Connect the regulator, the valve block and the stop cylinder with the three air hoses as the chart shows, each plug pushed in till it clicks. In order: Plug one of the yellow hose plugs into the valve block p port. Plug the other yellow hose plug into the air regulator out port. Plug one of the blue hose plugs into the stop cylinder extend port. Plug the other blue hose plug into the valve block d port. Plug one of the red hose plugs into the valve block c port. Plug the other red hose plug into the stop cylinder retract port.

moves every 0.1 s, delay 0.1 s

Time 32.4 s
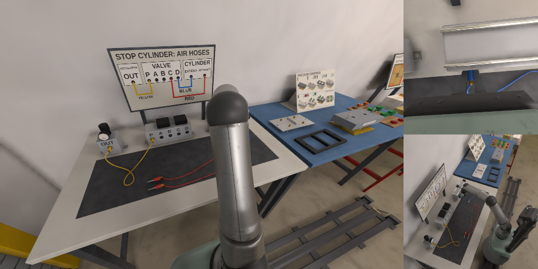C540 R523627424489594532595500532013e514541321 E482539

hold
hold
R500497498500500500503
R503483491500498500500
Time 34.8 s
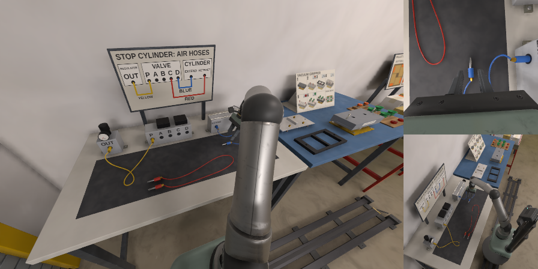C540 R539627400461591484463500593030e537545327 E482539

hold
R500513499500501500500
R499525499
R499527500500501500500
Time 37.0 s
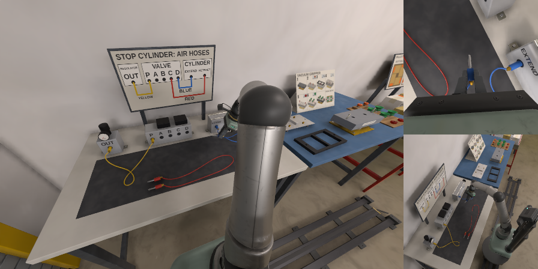C540 R522622397458591505511500599013e530535311 E482539

R464500492500532500500
R464500492500532500500
R464500492500531500500
R465501492500531500500
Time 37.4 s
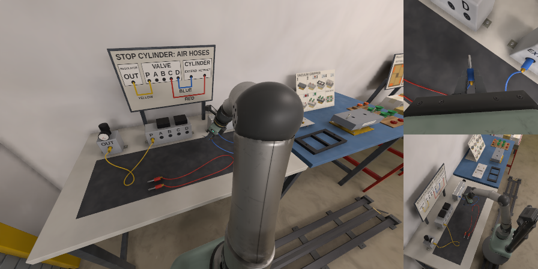C540 R506622393465590524556500583013e524529298 E482539

R466501493500530500500
R468501495500528500500
R470505503499522500500
R474508511500515501500
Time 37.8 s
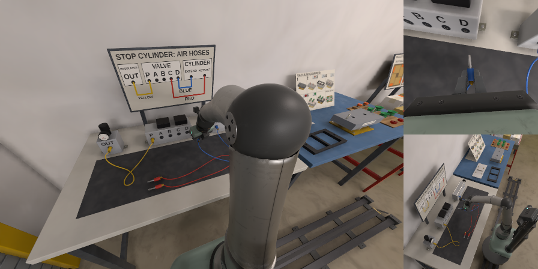C540 R491622390479590537586499551013e520527290 E482539

R481511519500511501500
R487510522500508500500
R493508515500505500500
hold
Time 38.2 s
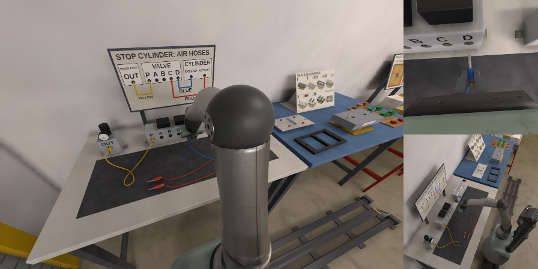C540 R482626397486591540594500534013e513530297 E482539

hold
hold
R499500506499500500500
R497500512
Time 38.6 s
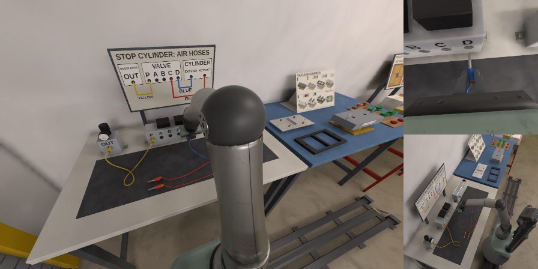C540 R482627398486590540595500532013e512531298 E482539

R495501515e490506511
R494499516
R494500517501500500500
R495501518502500500500
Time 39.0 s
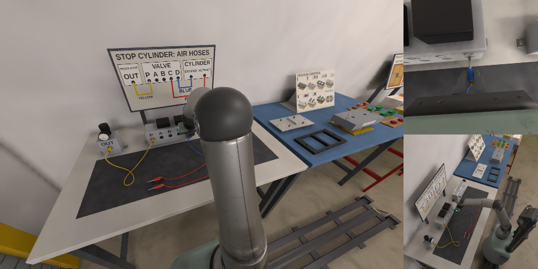C540 R480627404486591539595500532013e508533303 E482539

R494500518
R494500518
R496501514
R498501507
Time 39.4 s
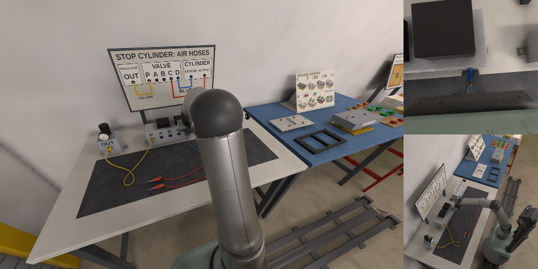C539 R478627409487591539595500532013e506535307 E482539

R499500503502500501500
R501500499501500500500
R501500498500500500500
hold
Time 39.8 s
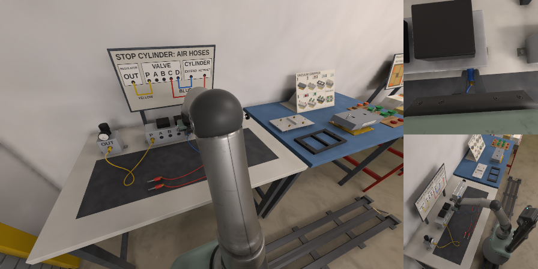C540 R478627409487591540595500533013e506535307 E482539

hold
R501500498500500500515
hold
hold
R500500500
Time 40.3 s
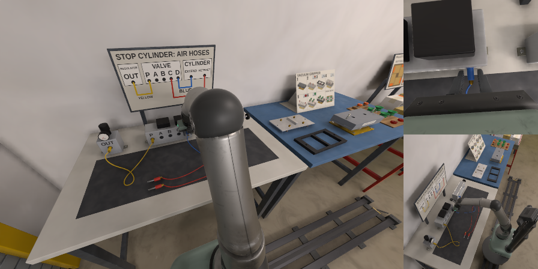C540 R478627409486591540595500533028e507535306 E482539

R501490495499499500503
R503473485499497500500
R500469474500492500500
R491480465500485500500
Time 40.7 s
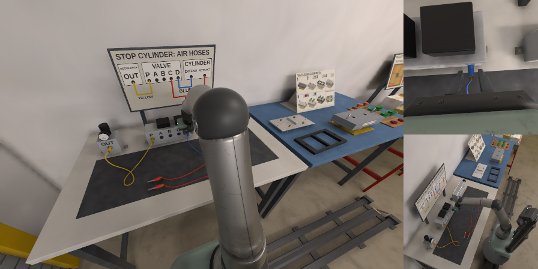C540 R479622406486591539594500534031e509533303 E482539

R483494461500479500500
R480502460500474500500
R479506462500471500500
R479507462500470500500
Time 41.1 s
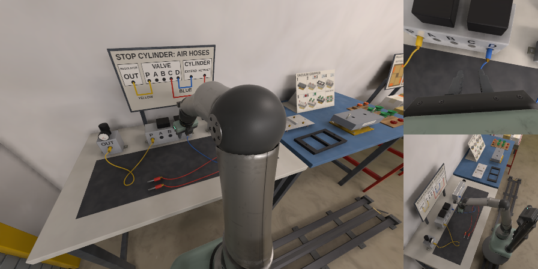C540 R473617390475591533579500561031e516528292 E482539

R480507462500470500500
R480508462500471500500
R480508461499471500500
R480507460499470500500
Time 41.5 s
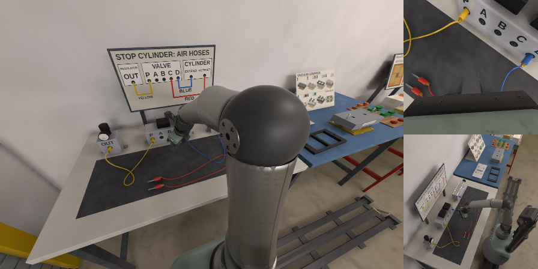C540 R464620373463591519545499589031e519527287 E482539

R481507461500470501500
R481507461500471501500
R482507462499471500500
R483507463499472500500
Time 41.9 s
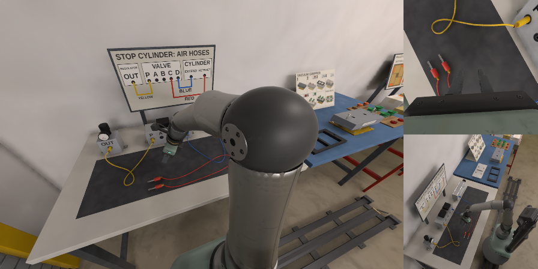C540 R456623355458591501502499600031e519526285 E482539

R485506468500476500500
R489505475500481500500
R493503484500488500500
R497501493500495500500
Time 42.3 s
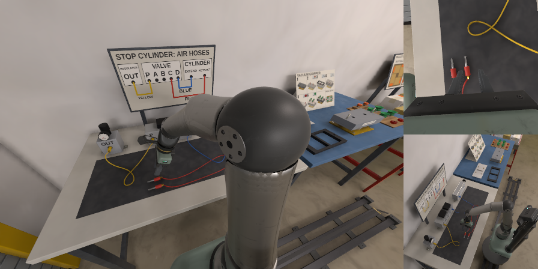C540 R449626341460591486465500594031e517527286 E482539

hold
hold
R500513500
R501525500
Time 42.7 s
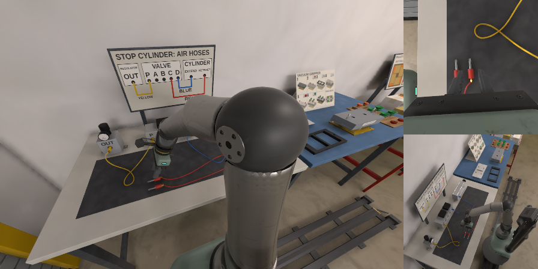C540 R449626339461591484461500592031e517527286 E482539

R501527500
R501521500500499500500
R500512500
hold
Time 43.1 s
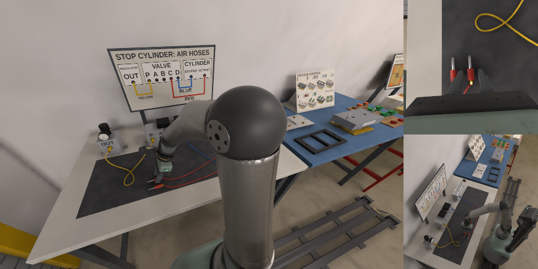C540 R449637339461591483461500592031e514528291 E482539

R500500500
R500500501500500500469
hold
hold
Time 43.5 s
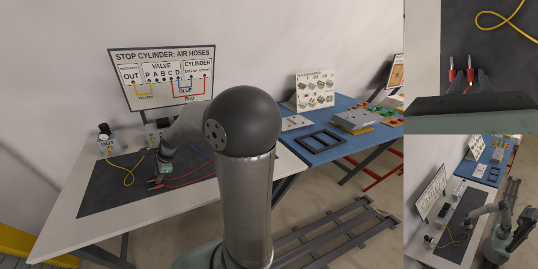C540 R449638339461591483460500592031e514528292 E482539

hold
hold
hold
hold
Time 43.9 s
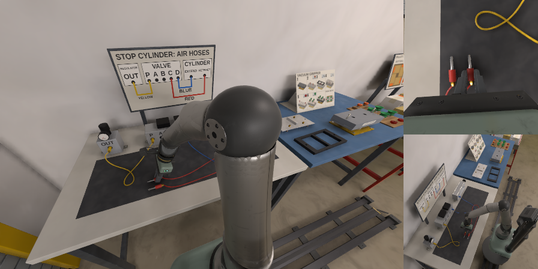C540 R449638339461591483460500592013e514528292 E482539

hold
R500479501500504500500
R501461503500509500500
R507461512500514500500
R512473523499519500500
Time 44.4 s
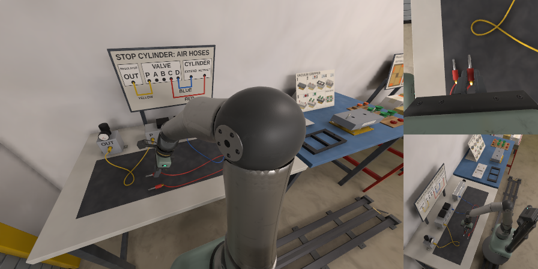C539 R449627341460591487469500595013e517527286 E482539

R514485528499525500500
R514496528500528500500
R514501529501529500500
R515500528501529500500
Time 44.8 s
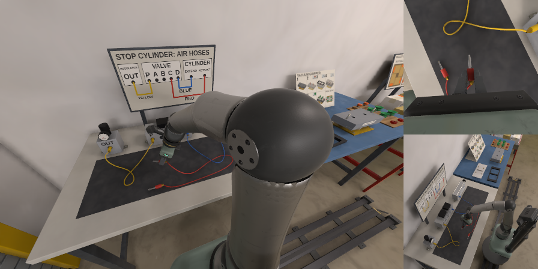C540 R455622353458591502507501600013e520526282 E482539

R516500527500530500500
R516501528500530500500
R516501528500529500500
R516500527500529499500
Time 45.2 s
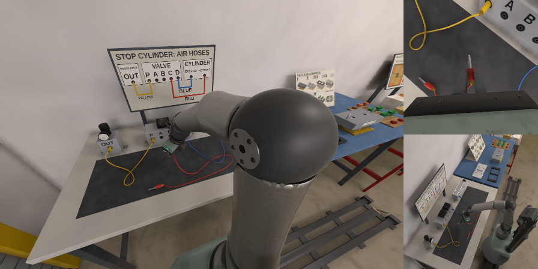C540 R462622365463591521550501587013e521526282 E482539

R516500527500530499500
R515501526501529500500
R514502525501526500500
R511503524500522500500
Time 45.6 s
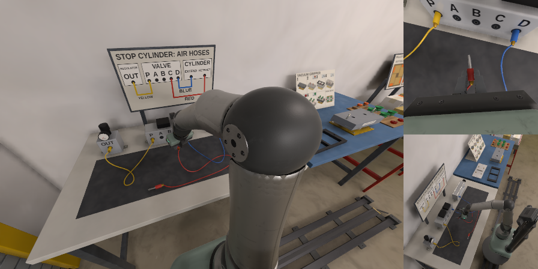C540 R469622377476591534582500557013e519526284 E482539

R506505528500517500500
R502508530500511500500
R499510529500508500500
R496510524500507500500
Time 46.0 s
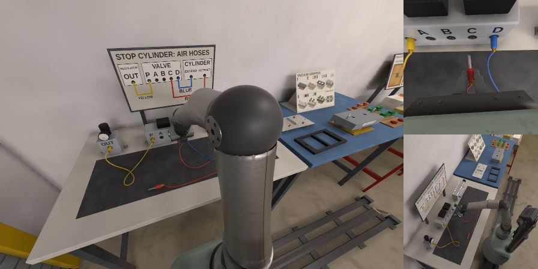C540 R471625389484591539593500538013e514528292 E482539

R496506514
R499502505501502500500
hold
hold
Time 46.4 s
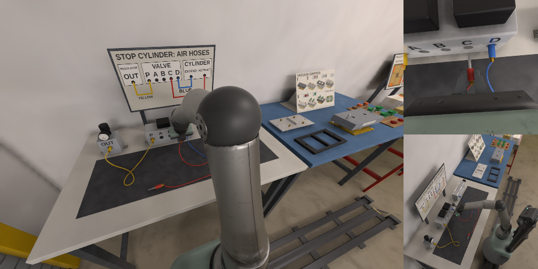C540 R470627394486591540595500532013e510531298 E482539

R498500505
R496500510499499500500
R495500515
R495500517500500500500
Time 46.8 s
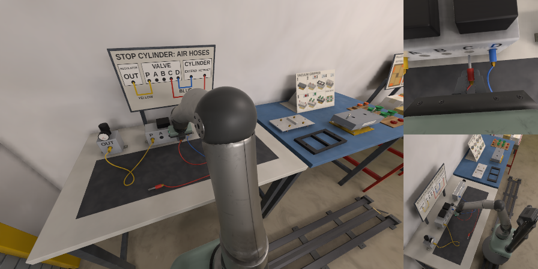C540 R469627397486591539594500533013e509532300 E482539

R494501517501500500500e490507510
R494501517502500500500
R494501517
R494500517502500501500
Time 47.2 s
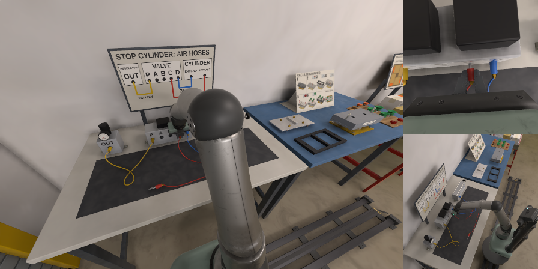C539 R467627403487591539595500533014e506534305 E482539

R495500515
hold
R499500503502500501500
R501499498501500500500
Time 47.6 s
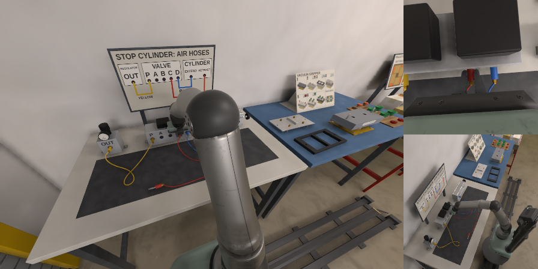C539 R466627406487591539595500532013e505535307 E482539

hold
hold
R501499498500500500514
hold
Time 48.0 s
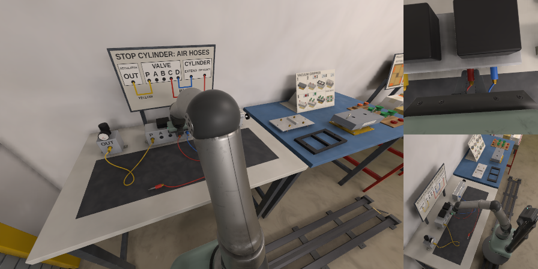C540 R466627405487591539595500533013e505535306 E482539

hold
hold
R500497498500500500503
R502482490500498500500
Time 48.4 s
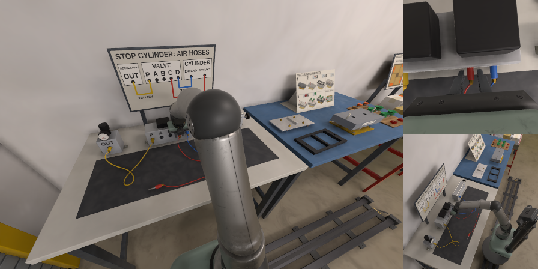C540 R467627405487591539595500532030e505535306 E482539

R503469480500495500500
R500473467500489500500
R495487459500482500500
R491498457500476500500
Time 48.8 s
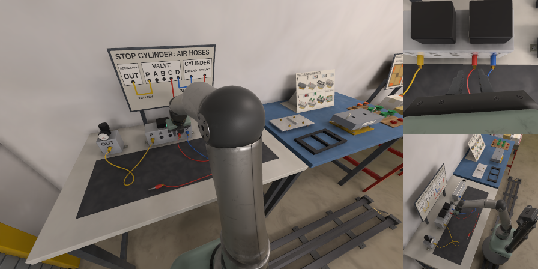C540 R467617394482591537590500544030e511530297 E482539

R489505459499472500500
R488508459499470500500
R489507458500471501500
R489507458500471501500
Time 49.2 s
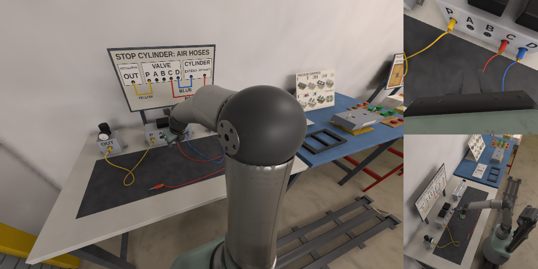C540 R462618375468591527564500577030e518527288 E482539

R490508459499470500500
R490508458499470500500
R490507458500471500500
R490507457500470500500
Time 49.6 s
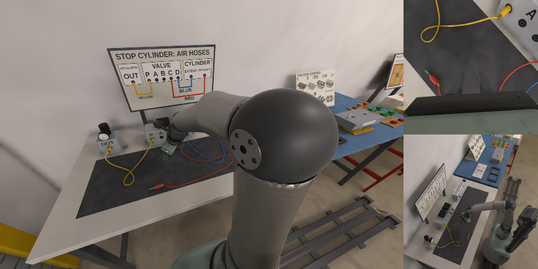C540 R458622357459591510524500597030e521526282 E482539

R491507458500470500500
R491507459500472500500
R492506462499474500500
R494505469499478500500
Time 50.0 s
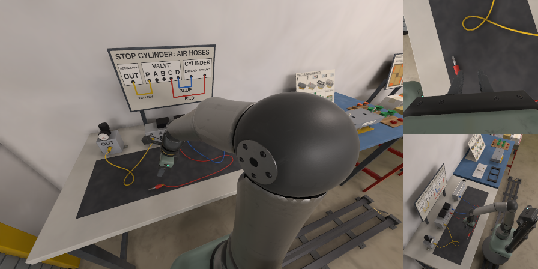C540 R454625338459591492481500598030e521525278 E482539

R496504477499484500500
R498503488500492500500
R500501497500497500500
hold
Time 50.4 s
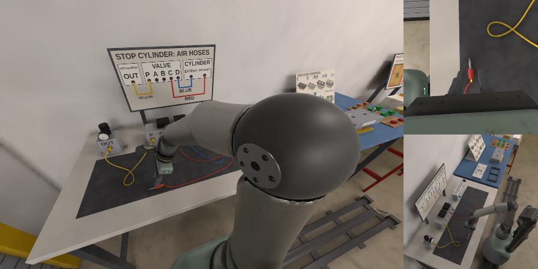C540 R453626330461591484462500592030e521525278 E482539

R500500500
R500502500
R500513500
R500524500
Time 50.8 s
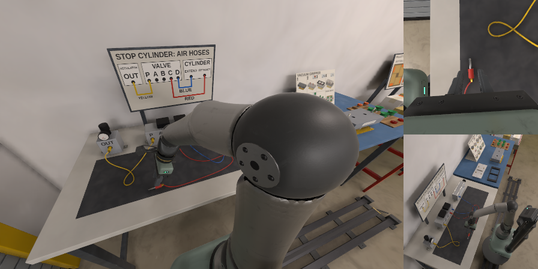C540 R453627330461591484462500592030e521525278 E482539

R500526500
R501521499
R500512500
R500504500
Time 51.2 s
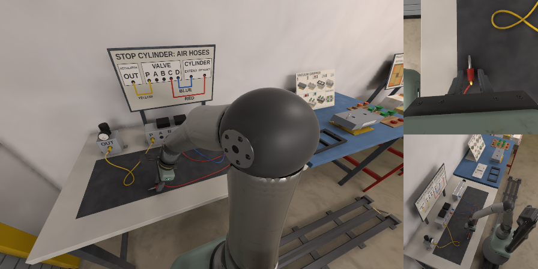C540 R453637330461591483462500592030e518526284 E482539

hold
R500500500500500500469
hold
hold
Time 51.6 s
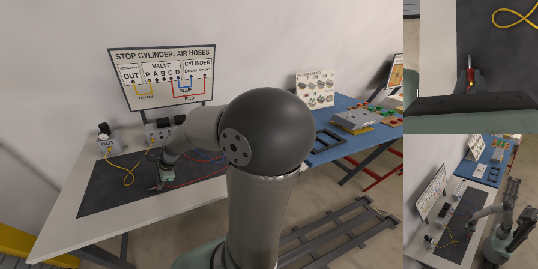C540 R453638330461591484462500592014e518526284 E482539

hold
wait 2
R501478501500503500500
R504458504500507500500
R520460514500511500500
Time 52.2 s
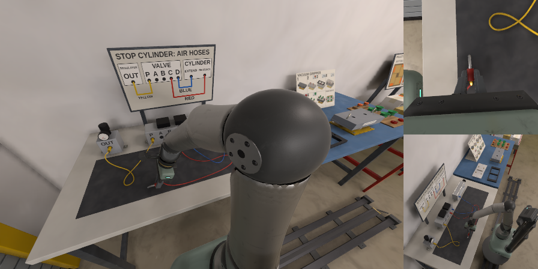C540 R453631331461591485465500594013e519526282 E482539

R536474528500515500500
R547487536499518500500
R551496538500519500500
R552501539500519500500
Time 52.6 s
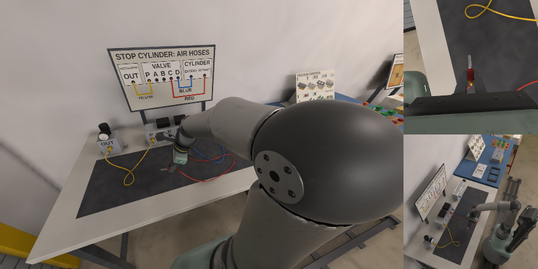C540 R469621343458590494488500599013e525525273 E482539

R552501539500520499500
R552502540500520499500
R553501539500520500500
R553501539501520500500
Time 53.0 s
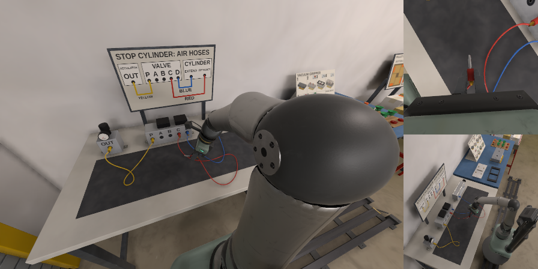C540 R492621360458591507518501598013e526525277 E482539

R552501539501520499500
R553501539500520499500
R553500539500520499500
R553500539500521500500
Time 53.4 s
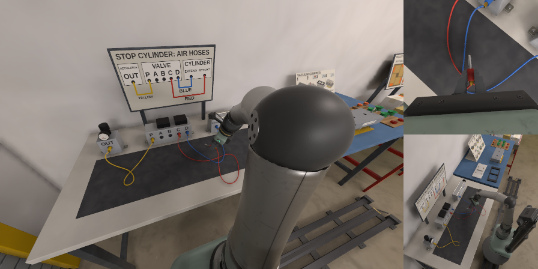C540 R515622378462591519546501589013e527526286 E482539

R553501539501520500500
R554501539501520500500
R554500538500520499500
R553500538500520499500
